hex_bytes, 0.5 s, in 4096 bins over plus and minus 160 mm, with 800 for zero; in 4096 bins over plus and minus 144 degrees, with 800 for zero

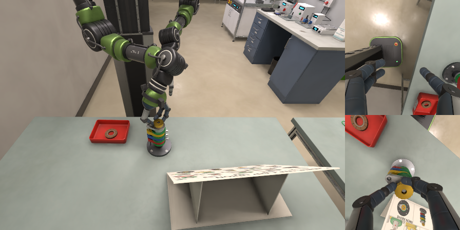R -47 470 443, 1 100 2, 75 -2 66, 20, tips 0 -20 143, 12 6 141, -12 27 147. L 4 491 699, 0 100 0, 12 0 -99, 73, tips 0 46 146, 12 -44 146, -12 -45 147. Base. Camera 1482, 3 70 71, 100 -4 0

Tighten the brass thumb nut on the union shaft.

7FB8088037FA8015DEB988006FB8408008A482E80090E8418048038018008008006A6800800800800800800800800800803806800
